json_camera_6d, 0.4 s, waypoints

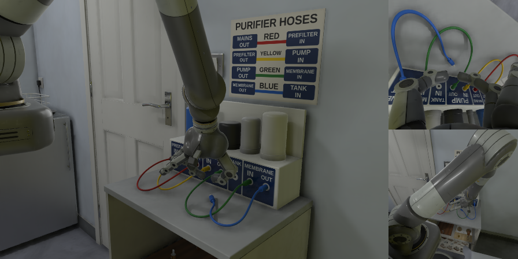R 39 137 845, 7 82 57, -91 -19 38, 18, tips 0 -22 158, 30 125 157, 0 19 160, -30 125 157. Camera 394, 0 -98 -21
{"arm": {"position": [0.039, 0.137, 0.845], "rotation": [-0.416, 0.545, -0.728, -0.907, -0.190, 0.376], "gripper": 0.018, "thumb": [0.000, -0.022, 0.158], "index": [0.030, 0.125, 0.157], "middle": [0.000, 0.019, 0.160], "ring": [-0.030, 0.125, 0.157]}}

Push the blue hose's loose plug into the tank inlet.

{"arm": {"position": [0.052, 0.150, 0.862], "rotation": [-0.189, 0.626, -0.756, -0.982, -0.137, 0.132], "gripper": 0.017, "thumb": [0.000, -0.022, 0.158], "index": [0.030, 0.125, 0.156], "middle": [0.000, 0.019, 0.160], "ring": [-0.030, 0.124, 0.157]}}
